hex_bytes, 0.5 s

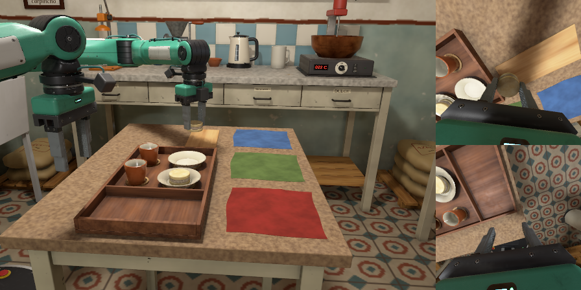R -260 232 576, 0 100 0, -22 0 -97, 60. L -68 285 988, -1 100 0, 68 0 73, 47. Base. Camera 373, 0 34 94, 100 -1 0

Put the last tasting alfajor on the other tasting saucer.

80080080080080080074155947D819800800800955800800800
